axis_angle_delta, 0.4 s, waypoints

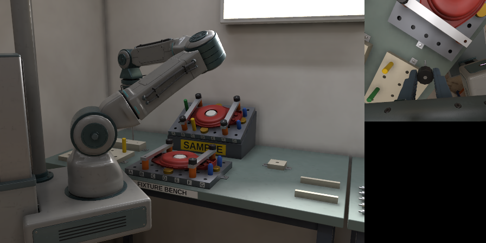R 272 315 173, 0 0 -100, -26 -97 0, 27. Base. Camera -141 -925 455, 44 87 -22, 90 -45 0

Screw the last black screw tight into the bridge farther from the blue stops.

position: 0.6 -9.3 -0.9; rotation: -0.01 0.00 1.00 37.8; gripper: 0.1
base: 0.0 0.0 0.0
